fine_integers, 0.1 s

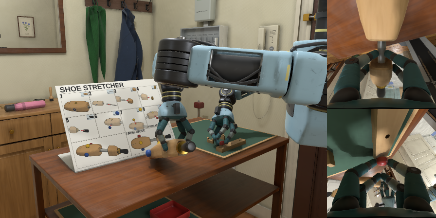R 326 -243 53, -1 78 -63, -87 30 38, 19, tips 18 -16 131, 19 19 131, -19 5 131, -19 -7 131. L 413 32 104, -16 30 -94, -77 -64 -7, 9, tips 19 13 130, 19 -13 130, -19 -32 131, -19 31 131. Base. Camera 146 790 387, 36 -91 -21, -93 -37 0
32568,-24289,5253,-12744,21550,10334,1916,1843,-1613,13097,1857,1923,13119,-1857,494,13070,-1857,-680,13055,41251,3174,10395,-26398,12243,4094,901,1860,1259,12996,1857,-1262,13002,-1857,-3217,13093,-1857,3052,13057,0,0,0

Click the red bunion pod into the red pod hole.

32558,-24299,5259,-12771,21548,10349,416,1844,-1038,12943,1857,977,12876,-1857,-268,12727,-1857,72,12732,41214,3167,10505,-26360,12176,4205,15,1862,-336,12294,1857,1145,11798,-1857,79,11896,-1857,-223,11842,12,18,3
